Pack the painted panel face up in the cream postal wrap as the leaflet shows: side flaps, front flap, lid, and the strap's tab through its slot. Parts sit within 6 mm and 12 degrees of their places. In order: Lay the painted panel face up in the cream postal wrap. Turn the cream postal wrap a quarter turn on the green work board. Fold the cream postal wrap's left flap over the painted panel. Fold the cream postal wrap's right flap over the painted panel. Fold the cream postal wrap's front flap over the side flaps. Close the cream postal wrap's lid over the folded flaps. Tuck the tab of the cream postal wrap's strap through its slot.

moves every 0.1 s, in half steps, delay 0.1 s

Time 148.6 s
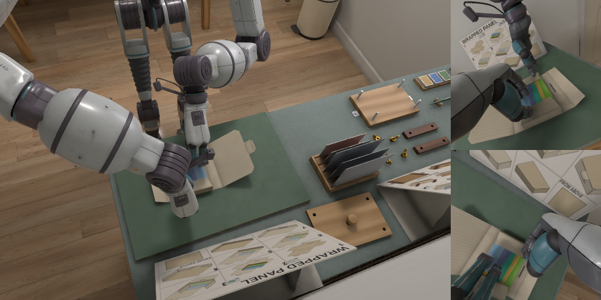C560 R486716342485579560526561425000t530555600i526560654m509555593e388605359 L492714371493599487467511594031t521468653i530416655m505416655e543713491

hold
L501502497497500499500t500505500i500497500m500496500
L501500497496500497500t500510500i500493500m500493500
L502500495496500497500t500514500i500490500m500490500
L504500494496500500500t500518499i500489500m500489500
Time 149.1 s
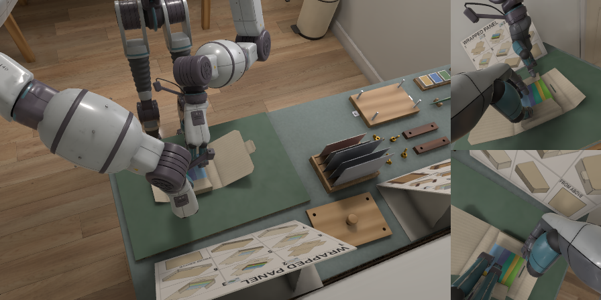C560 R486716342485579560526561426000t530555600i526560654m509555593e388605359 L492714370495599485467513594041t521473653i530411655m505411655e543713491

L505502491497500499500t500519499i500489500m500489500e511494499
L506502490t500520499i500489500m500489500
L507500488t500520498i500489500m500489500
L506502488t500519498i500489500m500489500
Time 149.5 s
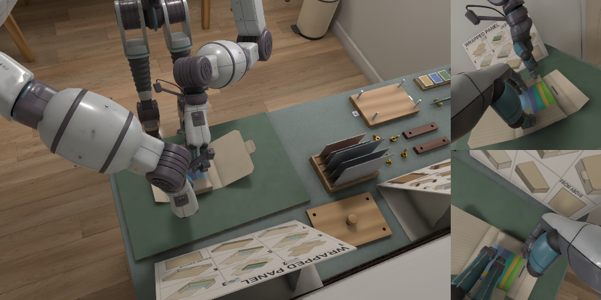C560 R486716342485579560526561426000t530555600i526560654m509555593e388605359 L493714368495599484467514594076t522494652i530397655m505397655e545712490

L505502487t500514498i500492500m500492500
L505502487t501507500i500495500
L506502488501500502500t500502501
L506502488503500501500t499498501
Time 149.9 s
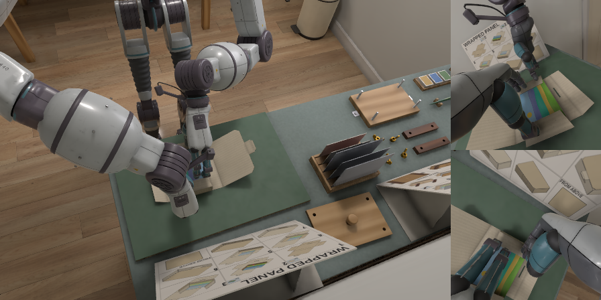C560 R486716342485579560526562426000t530555600i526559654m509555593e388605359 L494714366495599484468514594102t522511651i530388655m505388655e545712488

L503504488505500502500t499493501
L503504488505500502500t499491501
L503504492505500502500t499491501
L503506496508500503500t499492501
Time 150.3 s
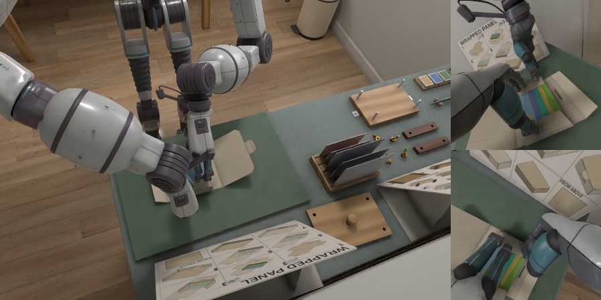C560 R486716342485579560526561426000t530555600i526559654m509555593e388605359 L495714363494599488467510594095t522503652i530387655m505388655e544711485

L501506497508500503500t499494501
L501506497505500502500t499495501
hold
Ri498506501 Lt500497500
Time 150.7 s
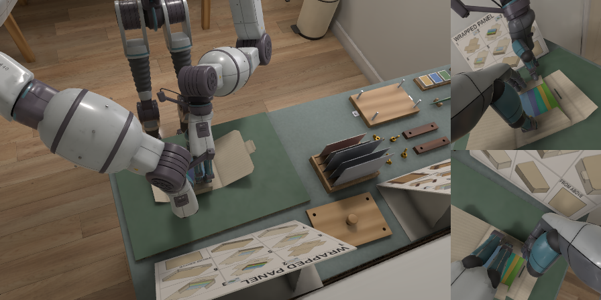C560 R486716342485579560526561426000t530555600i526559654m509555593e388605359 L495715363492599493467504594090t521498653i530387655m505388655e543711483

hold
hold
R493488490500506500500i498507502 L501504497501500502500t499500500i500498500m501498500
R482474482500516500500 L502506499503500501500t499504501i500496500m501495500
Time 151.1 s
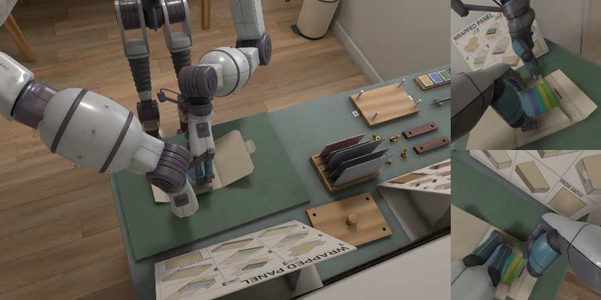C560 R486716342485579560526562426000t530554600i526560654m509555593e388605359 L495715364491599493467504594088t521496653i530387655m505388655e543711483

R466476476500536500500i499504501e461476506 Li500496500
R453488480500554500500i500497499e449480509 Lt499505500m500495500
R444494480500562500500i501495499e438486514 Lm500496500
R442494481500564500500e437488517 Lt499503499
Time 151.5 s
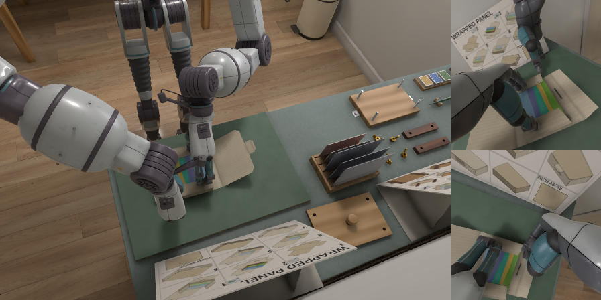C560 R479712338503579561502561421000t530555600i525562654m509555593e377601361 L495715363491599495467502594096t521500654i530383655m506384655e543711482

R443498483500566500500e440490518 Lt500502500m500499500
R447502490501568502500i500498500e442492517 Lt500497500i500502500m500502500
R455508499501568502500i500499500e450494517 Lt500493501i500505501m500503500
R464514513500568500500e457498516 Lt500490501i500506501m500504500
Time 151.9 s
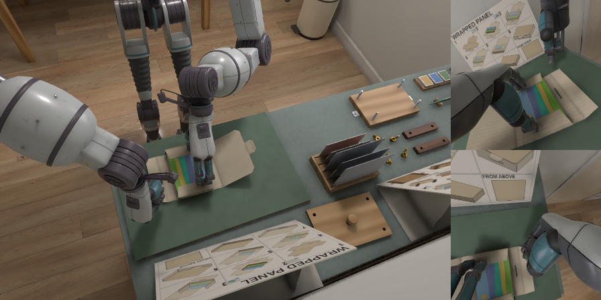C560 R469711335532579553465561429000t530555600i526560654m509555593e364599365 L495715364491599494467502594098t521502653i530384655m506383654e543711482

R470516521500568500500i500499500e463500515 Lt500492501
R471522527501566502500e468506513 Lt500497500i500500499m500501500
R475520527500564500500e472508511 Lt500500499i500498499m500499500
R478522524500560500500e477510509 Lt500502499i500496499m500498500
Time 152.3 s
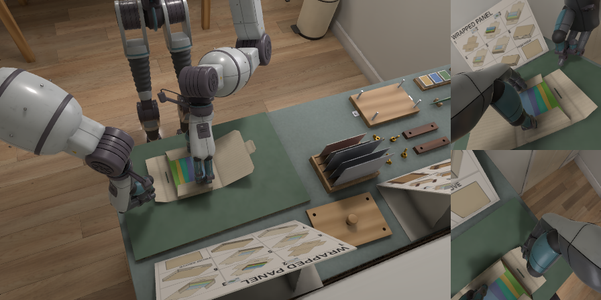C560 R463715338553579531436561454000t530555600i526560654m509555593e357600368 L495715364491599495467502594088t521495654i530389655m506386654e543711482

R484532519503544501500e493516503 Lt500503500
R494538510503524501500e504520498
R499528503e507514497 Lt500503500i500498500
R500514500500502500500
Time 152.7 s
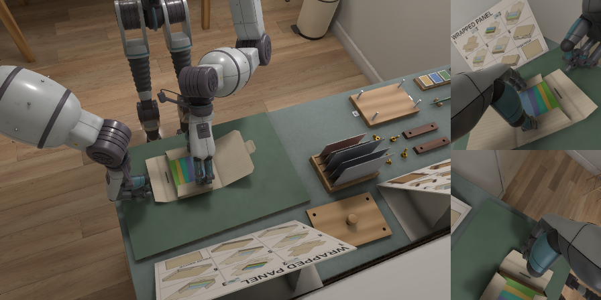C560 R461721341560579516426562474000t530555600i526560654m509555593e356603368 L495715363491599494467502594092t521498654i530385655m506385654e543711482

hold
Lt500502500m500498500
hold
hold
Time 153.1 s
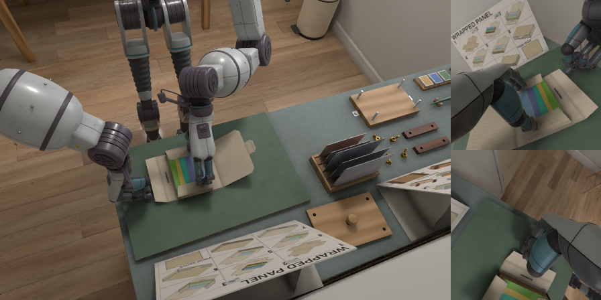C560 R461722341560578515426562474000t530555600i526560654m509555593e356603369 L495715363491599494467502594095t521499654i530384655m506384654e543711482

R501502502
hold
hold
hold
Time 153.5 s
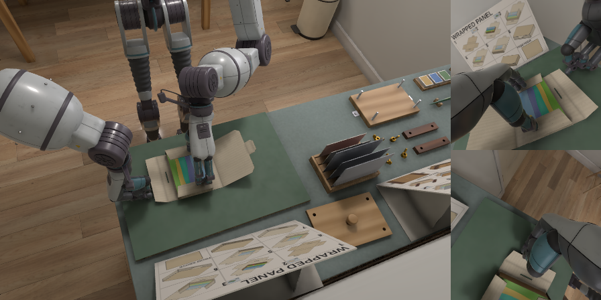C560 R461722341560578515426562474000t530555600i526560654m509555593e356603369 L495715363491599494467502594096t521500654i530384655m506384654e543711482

L500506500500502500500t500493500i500506500m500504500
R500502500 Lt500485500i500511500m500507500
Lt501477500i500515501m500509500
R500504500 Lt500483500i500509501m500506500
L502506499500500500500t500495500i500501500m500501500
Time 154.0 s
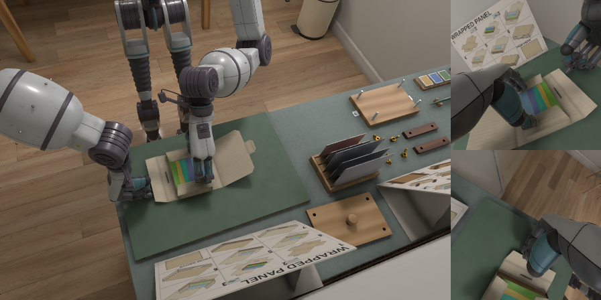C560 R461722341560578515426562474000t530555600i526560654m509555593e356603369 L495715364491599495468502595071t522485654i530397655m506391654e543711482

R503502501 Lt500505500i500495500m500498500
R505502502 L502508499t500509500i500493499m500497500
R510502502 L500510500500500500500t499510500i500494500m500496501
R515500504 L501510502t499510500i500495500
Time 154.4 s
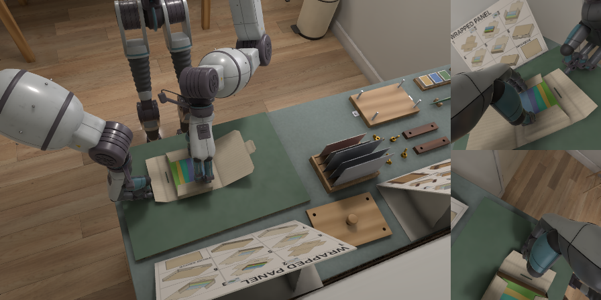C560 R461722341560578515426562474000t530554600i526560654m509555593e357604368 L495715363491599495468501595072t522484654i530392655m506390654e543711482

R520500506 Lt499510500
R528498509 Li500498500
R530496508 Lt499507499m500497500
R528490507 Li500498499
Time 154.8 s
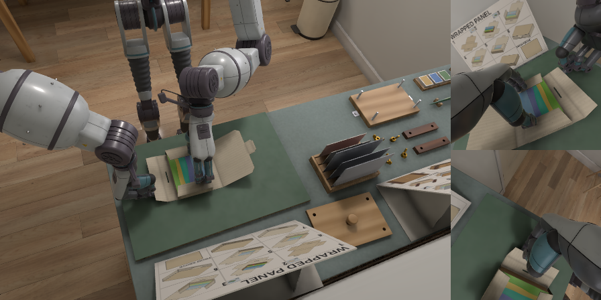C560 R466722343560579515426562474000t530554600i526560654m509555593e360604367 L495715363491599495468501595082t522491654i530388655m506389654e543711482

R523484507e519488493
R524480508 Lt499504500i500499500
R526480508 L500508500501500502500
R518490505i500498499
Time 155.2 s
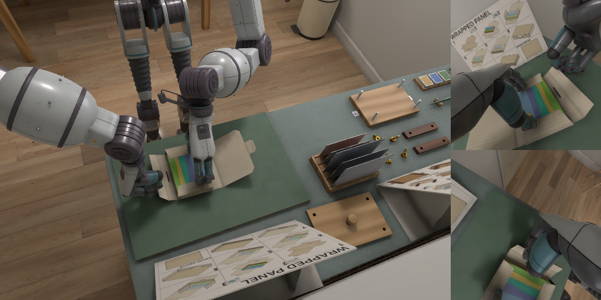C560 R470719345560579515426562474000t530555600i526561654m509555593e363602366 L495716363491599495468502595087t522495653i530387655m506389654e543711482

hold
R502502499500500500500i500498499
Ri500499500
hold
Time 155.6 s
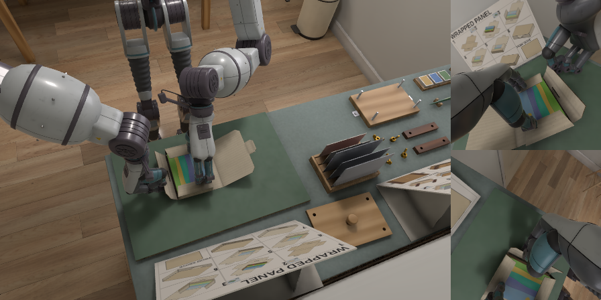C560 R472718345560579515426562474000t530554600i526560654m509555593e364602365 L495716363491599495467502595088t521496653i530387655m506389654e543711482

hold
Ri500498499
R504500500
R512494501
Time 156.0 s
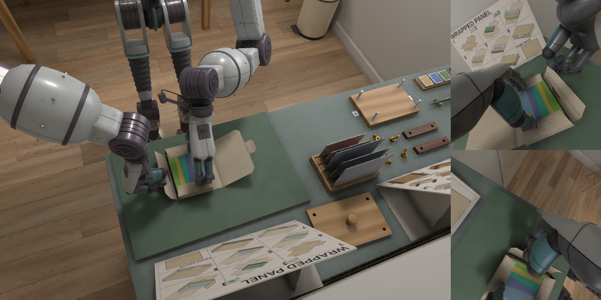C560 R472718345560579515426562474000t530554600i526560654m509555593e364602365 L495716363491599495467502595088t521496653i530387655m506389654e543711482

R521490503i500499500
R527488505
R527488505
R522492505 L500506500500500500500
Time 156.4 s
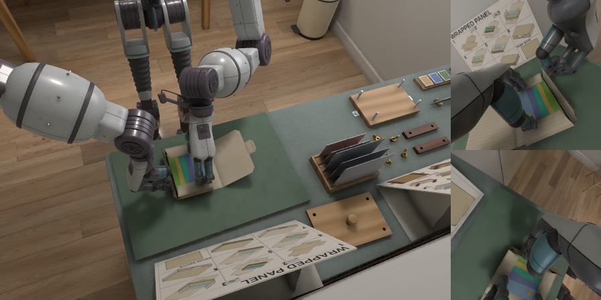C560 R476715346560579515426562474000t530554600i526561654m509555593e367601364 L495716363491599495467502595088t521496653i530387655m506389654e543711482

R520496506i501497499 L500504500
R519496507501500497500 L500502500498500501500
R518494505503500492500e500498500 L500498500
R511500504504500489500 L500498500
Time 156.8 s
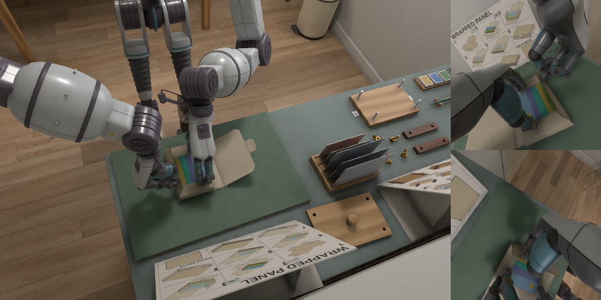C560 R480714347562577516427564475000t530554600i526560654m509555593e369601364 L495715363491599494467502594089t521497653i530387655m506387654e543711482

R505506502505500487500i500498499 L499500498
R501510502505500487500 L499502498
R500510500504500489500
hold
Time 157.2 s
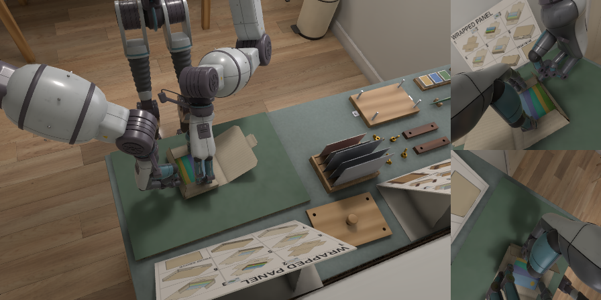C560 R481715348568571518433570477000t530554600i526558653m509555593e365604365 L495715363491599494467502594090t521497653i530387655m506387654e543711482

R500504500i499500500
Ri499501500
hold
R502500499500498500500
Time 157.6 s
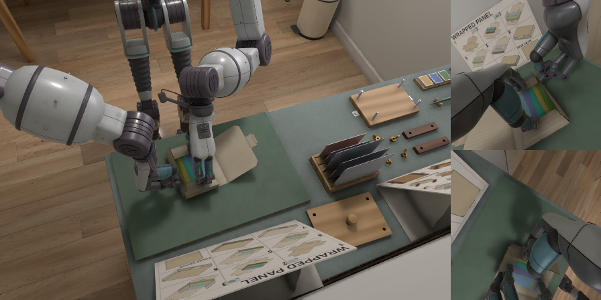C560 R481715348568571518433571477000t530554600i526559653m509555593e364604365 L495715363491599494467502594090t521497653i530387655m506387654e543711482

R505490493498488505500i499501500
R510478489496480511500
R514472493494486512500i499502500
R515476499495494509500
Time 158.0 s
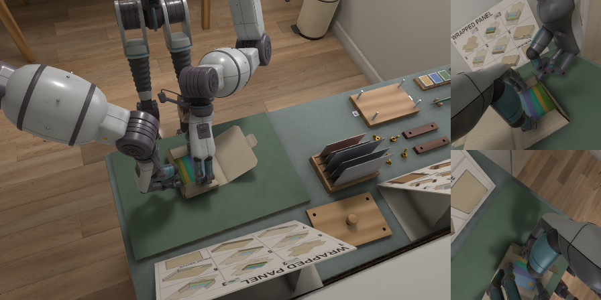C560 R482712346563575522432566469000t530554600i526559653m509555593e368601364 L495715363491599494467502594090t521497653i530387655m506387654e543711482

R517486507498498505500i499503500
R518494509e523490493
R514506507i499503500
R511514504501500497500i499503500
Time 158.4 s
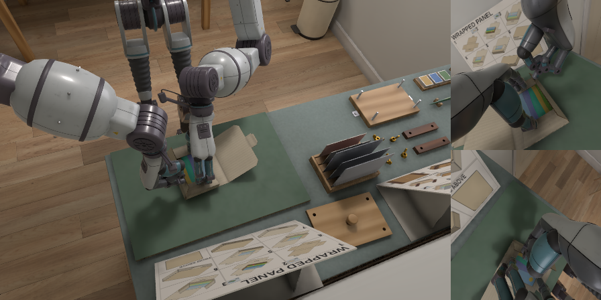C560 R485710348561576522431564468000t530554600i526560654m509555593e372599363 L495715363491599494467502594090t521497653i530387655m506387654e543711482

R504520503504500494500i499504501
R500520500505500491500
R497522499505500491500
R498522501503500492500
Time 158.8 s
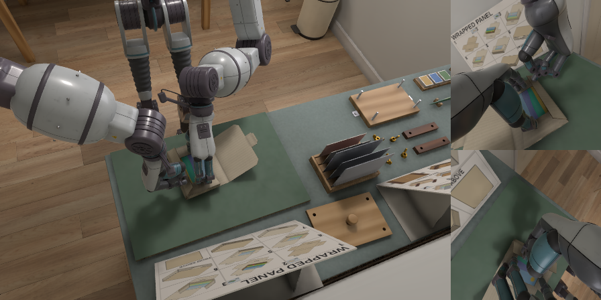C560 R486713348565572524434569470000t530554600i526558653m509555593e370603363 L495715363491599494467502594090t521497653i530387655m506386654e543711482

R498518501502500495500i498507501
R500516500
R500512500i498509502
hold
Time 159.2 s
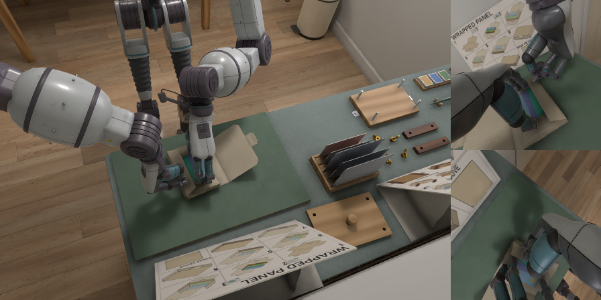C560 R486715348567570525436571470000t530553600i526557653m509555593e368605364 L495715363491599494467502594090t521497653i530387655m506386654e543711482

Ri498510502
Ri498511502
Ri497512503 Lt500493500i500506500m500505500
R497508499 Lt501484500i500512500m500508500
